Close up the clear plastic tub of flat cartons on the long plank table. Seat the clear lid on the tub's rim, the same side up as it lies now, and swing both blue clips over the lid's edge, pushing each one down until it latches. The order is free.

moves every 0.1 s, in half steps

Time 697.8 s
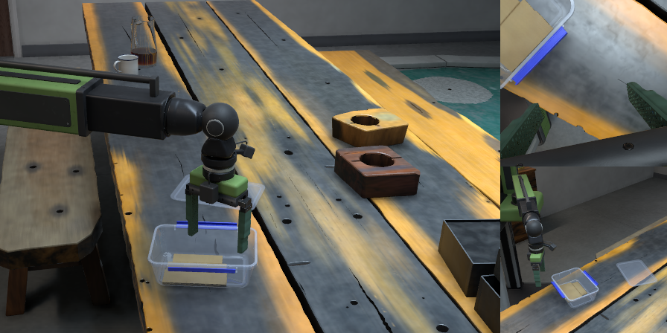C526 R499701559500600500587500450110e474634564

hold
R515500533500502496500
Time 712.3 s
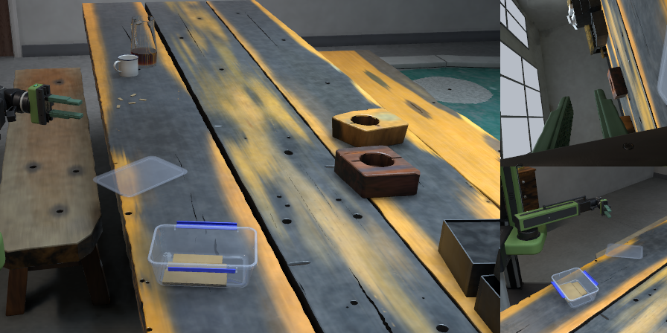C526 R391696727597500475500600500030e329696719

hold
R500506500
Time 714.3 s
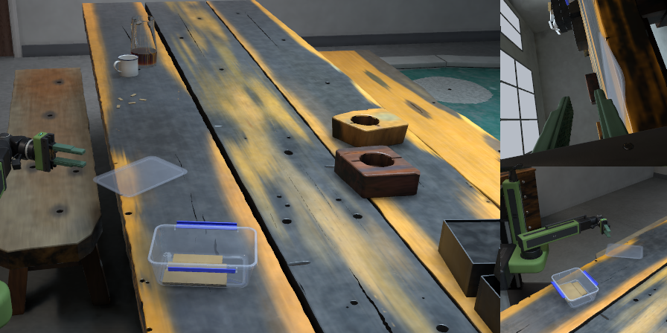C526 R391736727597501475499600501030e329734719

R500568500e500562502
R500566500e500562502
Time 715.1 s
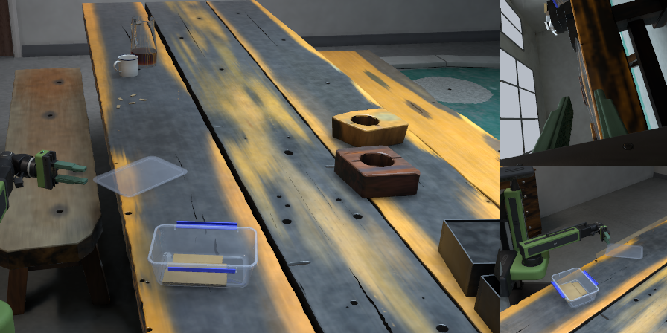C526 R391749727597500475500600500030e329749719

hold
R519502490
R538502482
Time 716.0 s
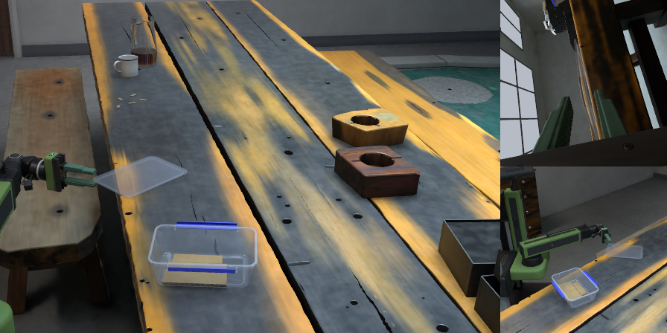C526 R399749723597500475500600500030e335749715

hold
R500500500500500500470
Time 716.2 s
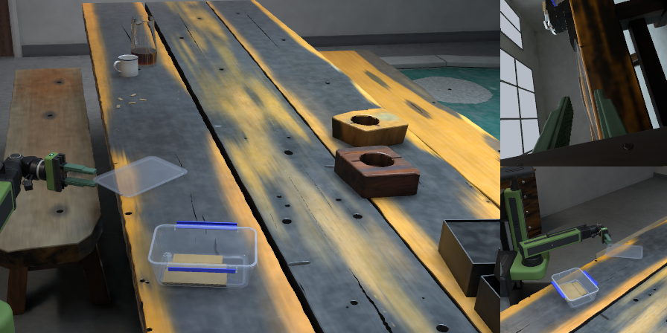C526 R400749723597500475500600500030e335749715

hold
hold
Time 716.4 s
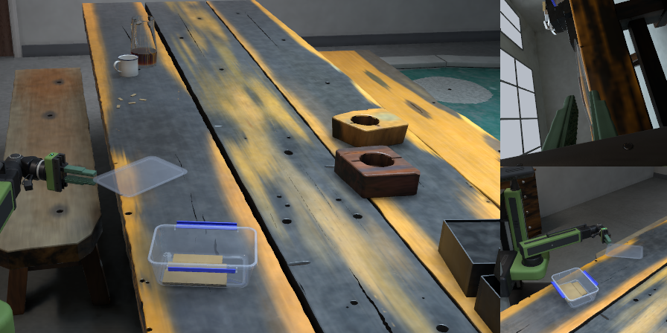C526 R400749723597500475500600500010e335749715

hold
hold
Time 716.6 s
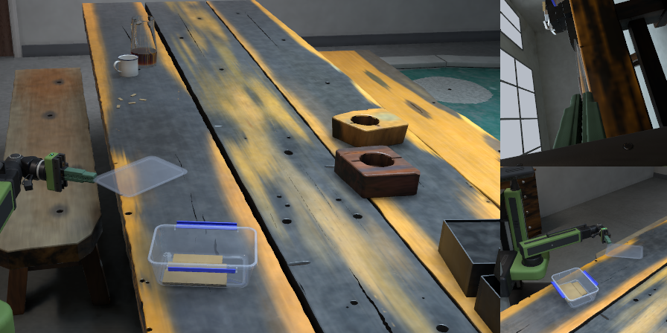C526 R400749723597500475500600500002e335749715

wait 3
R500496500
R500482500e500482502
R500464500e500464502
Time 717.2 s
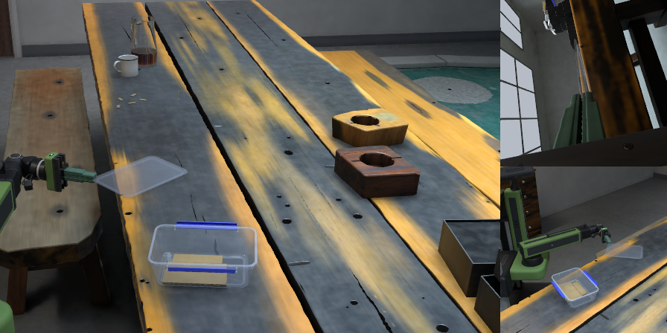C526 R400749723597500475500600500002e335749715

R500442500e500448502
R500430500e500442502
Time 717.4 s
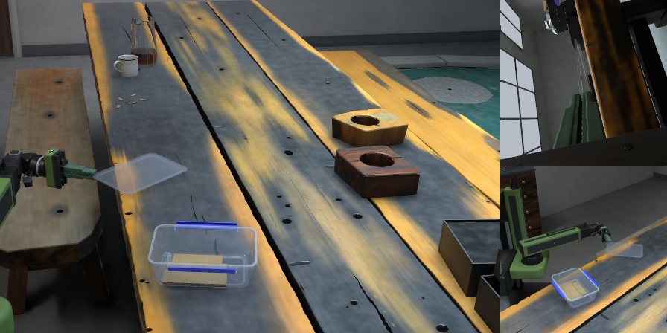C526 R400745723597500475500600500002e335745715

R500426500e500438502
R500428500e500438502
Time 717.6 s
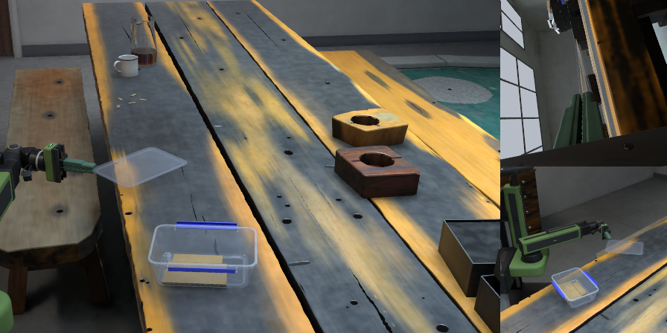C526 R400740723597499475501600500002e335740715

R500438500e500438502
R500456502e500452502
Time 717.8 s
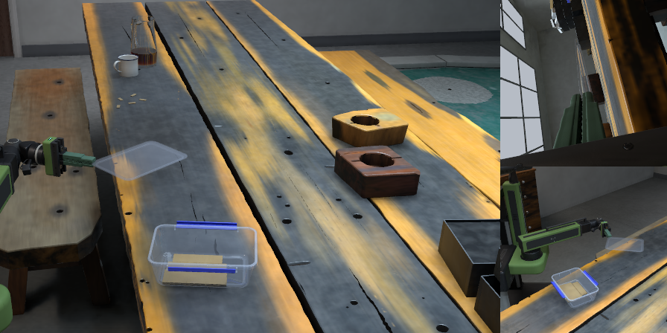C526 R400735723597499475501600500002e335735715

hold
hold
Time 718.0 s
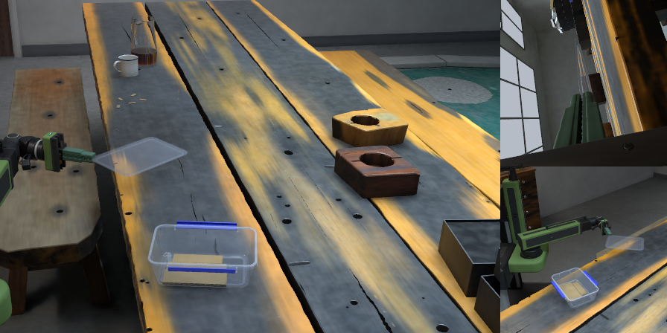C526 R400732723597500475500600500002e335732715

hold
hold
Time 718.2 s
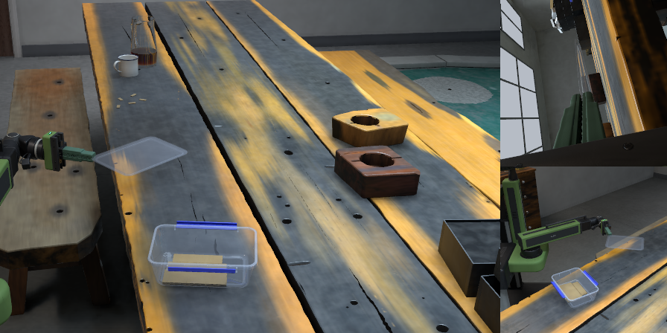C526 R400732724597500475500600500002e335732715

R532474477497508488500
R564454453494518481500
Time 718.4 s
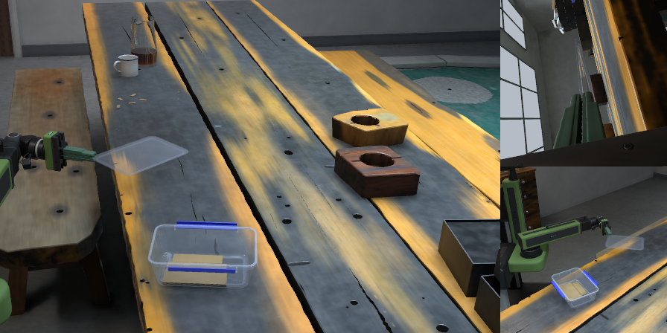C526 R401731722596498474502600499002e336732715

R593454430494526481500
R604468419495528486500
